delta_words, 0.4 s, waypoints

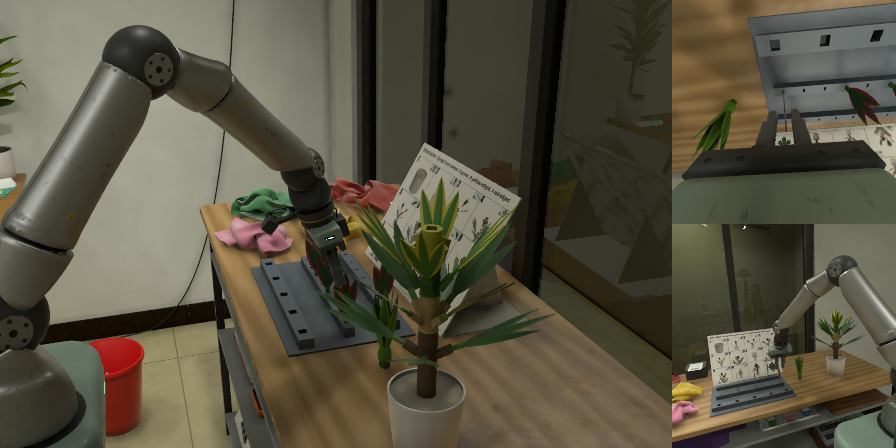R -8 576 1197, 25 96 7, -29 0 96, 20. Base. Camera 703, -1 37 93, 100 2 0

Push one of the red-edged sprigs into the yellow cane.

R right 16 down 64 away 5 tipaway 0 B500500500
